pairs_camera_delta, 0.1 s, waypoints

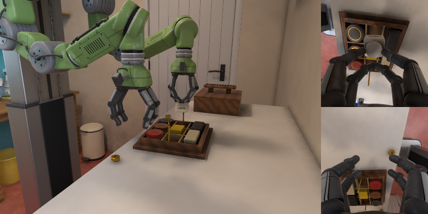R -70 36 607, 0 97 26, -95 -8 31, 61, tips 19 -39 147, 18 39 147, -18 38 146, -18 -39 147. L 81 -30 836, -3 99 16, 97 6 -22, 30, tips 18 21 147, 18 -25 147, -18 -4 146, -18 6 146. Base. Camera 333, 0 -97 -26

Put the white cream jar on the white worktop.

R: position x=+0 y=-1 z=+0 grip=+1 thumb thumb_x=+0 thumb_y=+0 thumb_z=+0 index index_x=+0 index_y=+1 index_z=+0 middle middle_x=+0 middle_y=+1 middle_z=+0 ring ring_x=+0 ring_y=-1 ring_z=+0 | L: position x=+1 y=-40 z=+1 rotation rx=+0.2 ry=+0.0 rz=+0.2 grip=-14 thumb thumb_x=+0 thumb_y=-12 thumb_z=-4 index index_x=+0 index_y=+19 index_z=-6 middle middle_x=+0 middle_y=+16 middle_z=-8 ring ring_x=+0 ring_y=-15 ring_z=-7 | base forward=+0 left=+0 turn_left=+0.0
